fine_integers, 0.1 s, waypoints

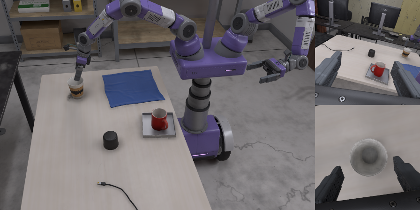R 4 -743 166, -2 -34 -94, -100 4 0, 94. L 410 70 369, 14 -99 -10, -99 -14 1, 94. Camera 1356 -605 1084, -73 18 -66, 20 98 5
413,-74311,16581,19850,-20707,3478,9400,41006,6991,36938,13960,-12052,12473,9400

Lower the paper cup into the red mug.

295,-74275,13890,19881,-20619,3496,9400,41002,6996,36940,13961,-12048,12475,9400
